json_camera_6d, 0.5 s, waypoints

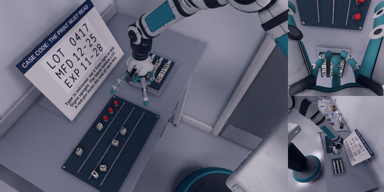R -21 -54 958, -5 61 79, -23 -78 59, 92, tips 0 -119 127, 112 -36 129, 13 18 147, 13 -17 94, -21 -7 147. Base. Camera 849, 0 -55 -83
{"arm": {"position": [-0.021, -0.054, 0.958], "rotation": [-0.972, 0.150, -0.182, -0.230, -0.776, 0.588], "gripper": 0.092, "thumb": [0.000, -0.119, 0.127], "index": [0.112, -0.036, 0.129], "middle": [0.013, 0.018, 0.147], "ring": [0.013, -0.017, 0.094], "little": [-0.021, -0.007, 0.147]}, "base": [0.000, 0.000, 0.000]}

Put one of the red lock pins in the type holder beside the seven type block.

{"arm": {"position": [-0.114, 0.005, 0.940], "rotation": [-0.987, 0.094, -0.128, -0.153, -0.783, 0.603], "gripper": 0.092, "thumb": [0.000, -0.119, 0.127], "index": [0.112, -0.037, 0.129], "middle": [0.013, 0.018, 0.147], "ring": [0.013, -0.017, 0.094], "little": [-0.021, -0.008, 0.147]}, "base": [0.000, 0.000, 0.000]}
